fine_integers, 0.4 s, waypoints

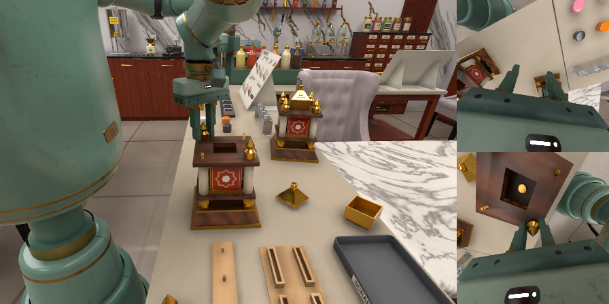R 308 90 173, 1 -1 -100, -82 -57 0, 25. L 365 332 250, 0 0 -100, 57 82 0, 54. Base. Camera 325 -437 386, 7 89 -44, 100 -7 2
30846,9015,17255,27821,-14540,122,2536,36460,33237,25024,9440,29958,-51,5359,0,0,0

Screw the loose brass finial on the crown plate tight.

30838,9015,17262,21877,-22466,123,2262,36439,33212,25031,9440,29957,-46,5359,-2,18,0
